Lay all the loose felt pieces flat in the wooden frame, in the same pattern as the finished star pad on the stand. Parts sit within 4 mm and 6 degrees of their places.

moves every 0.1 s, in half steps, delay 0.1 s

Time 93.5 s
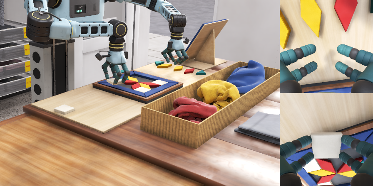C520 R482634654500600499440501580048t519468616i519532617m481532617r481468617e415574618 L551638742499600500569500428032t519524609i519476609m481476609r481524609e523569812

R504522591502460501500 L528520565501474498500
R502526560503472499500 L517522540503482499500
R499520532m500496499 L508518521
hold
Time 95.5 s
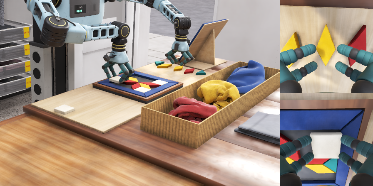C520 R483639673499600500419499559048t519468616i519532616m481532616r481468617e425578624 L558643756500600500582500443032t519524609i519476609m481476609r481524609e520566819

R499514497512500516500 L497524501
R498518499511500514500 L497522501
R498516499 L496516500
R497512501503500503500 L496512500
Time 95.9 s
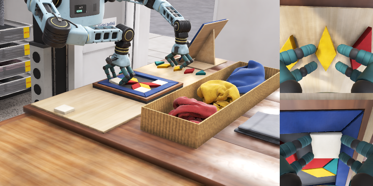C520 R483641673490599507420488558048t519468616i519532616m481531616r481468617e427579625 L558647756499600500582500443032t519524609i519476609m481476609r481524609e520567818

hold
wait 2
Lt500498500i500502500m500502500r500498500
Rt500501500i500498500m500498500r500502500 L498498499t500495500i500505500m500505500r500495500
Rt500499501i500501501m500501501r500499501 Lt500495500m500505500
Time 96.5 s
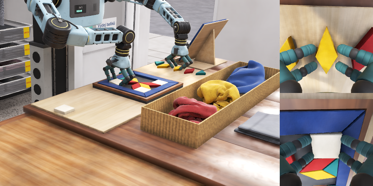C520 R483643673489599507420487558048t519468616i519532616m481531616r481468617e427580625 L557648756499600500582500443031t519524609i519476609m481476609r481524609e520567818

Rt500496503i500504503m500504503r500496503 Lt500495500i500505500m500505500r500495500
Lt500495500i500505500m500505500r500495500
Lt500499500i500501500m500505500r500495500
Lm500503500r500495500
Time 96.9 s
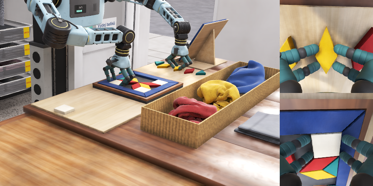C520 R483643673489599507420487558054t519465619i519535619m481535618r481465619e427580625 L558648756499600500582500443021t519518610i519481609m481482609r481518609e520567818

R498494499 L498496499t500498499i500502499m500501499r500499499
R498484499m500501501 L498494499t500495497i500506497m500504497r500496497
R492474492500504500500i500501500m500501500 L498486499
R486464483498510499500 L497476501t500497498m500505497
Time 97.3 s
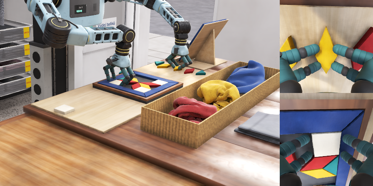C520 R483641673489599507420487558056t519464619i519536619m481536619r481464620e427580625 L558648756499600500582500443019t519517609i519482609m481483609r481516609e520567818

R473464462496524500500t500499500 L492464492t500497498
R459468438494536499500 L485458480501504498500t500496498i500506496m500506496r500495497
R444476412493552501500r500499499e417472459 L472450455501508498500i500507496
R430480391491564500500 L458444427500512500500m500507495r500494496
